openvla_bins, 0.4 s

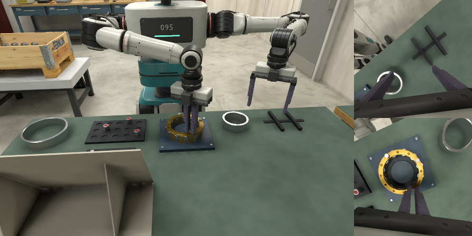R 49 39 804, 2 84 55, 89 23 -39, 12. L 353 -47 888, 2 84 54, 89 24 -39, 122. Base. Camera 1405, -2 -84 -55

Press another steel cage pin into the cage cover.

128 133 131 128 128 128 0 128 128 128 128 128 128 242 128 128 128
